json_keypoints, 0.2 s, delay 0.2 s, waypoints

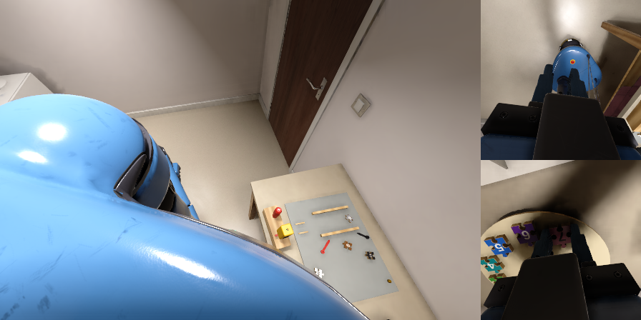R -28 -716 48, 0 0 -100, 74 67 1, 31. L 219 469 206, 0 0 -100, 64 -77 0, 26. Base. Camera 89 33 947, 45 27 -85, 52 -86 0
{"right": {"points": [-28.6, -716.6, 168.0, -47.2, -733.2, 47.8, -9.2, -699.1, 48.1]}, "left": {"points": [219.1, 469.3, 325.6, 233.9, 451.9, 205.6, 204.5, 487.1, 205.6]}, "base": [0.0, 0.0, 0.000]}

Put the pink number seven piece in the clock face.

{"right": {"points": [-29.5, -714.9, 162.0, -44.5, -728.5, 41.9, -13.9, -700.4, 42.1]}, "left": {"points": [219.1, 470.9, 324.3, 233.9, 453.3, 204.3, 204.5, 488.5, 204.3]}, "base": [0.0, 0.4, 0.000]}
